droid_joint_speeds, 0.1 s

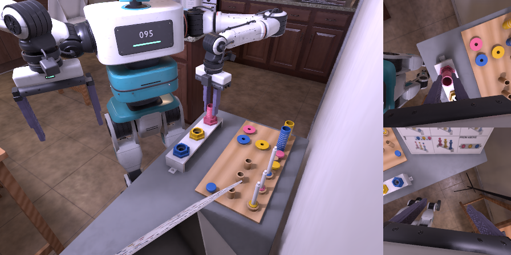R joints -27 127 40 111 -57 85 -139, 393 -299 247, 0 0 -100, 0 -100 0, 128. L joints 95 52 -95 136 92 -87 -168, 310 176 101, 0 0 -100, 95 32 0, 30. Torso joints 381. Base. Camera 960 -245 626, -69 36 -62, 46 89 0

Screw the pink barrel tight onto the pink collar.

[0.00, 0.00, 0.00, 0.00, 0.00, 0.00, 0.00, 0.00, 0.00, 0.01, 0.00, -0.01, 0.01, 0.00, -0.03, 1.00, 0.000, 0.000, 0.000, 0.00]
